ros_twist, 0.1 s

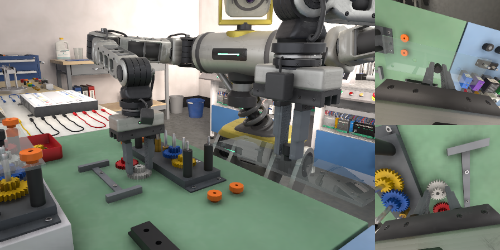R 436 -1 21, 0 0 -100, 98 -17 0, 38. L 407 331 136, 0 0 -100, 19 98 0, 17. Base. Camera 817 516 285, -70 -67 -26, -69 72 0

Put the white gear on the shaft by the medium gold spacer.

right_twist: {linear: {x: 0.000, y: 0.000, z: 0.000}, angular: {x: 0.00, y: 0.00, z: 0.00}}
right_gripper: {position: 0.000}
left_twist: {linear: {x: 0.000, y: 0.000, z: 0.000}, angular: {x: 0.00, y: 0.00, z: 0.00}}
left_gripper: {position: 0.000}
cmd_vel: {linear: {x: 0.000, y: 0.000}, angular: {z: 0.00}}
